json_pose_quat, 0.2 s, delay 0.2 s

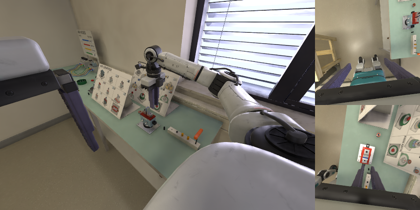R 482 -462 173, 1 -1 -100, 5 -100 1, 24. L 304 -25 363, 0 0 -100, 0 -100 0, 128. Base. Head -50 35. Camera 127 -67 541, 53 -63 -57, -77 -64 0
{"right": {"position": [0.482, -0.462, 0.173], "rotation": [0.005, 1.000, 0.025, 0.006], "gripper": 0.024}, "left": {"position": [0.304, -0.025, 0.363], "rotation": [0.001, 1.000, 0.000, 0.000], "gripper": 0.128}, "base": [0.000, 0.000, 0.000], "head": [-0.872, 0.611]}

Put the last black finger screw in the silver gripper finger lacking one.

{"right": {"position": [0.397, -0.480, 0.136], "rotation": [0.003, 0.998, 0.069, 0.001]}, "left": {"rotation": [0.001, 1.000, 0.001, 0.000]}}
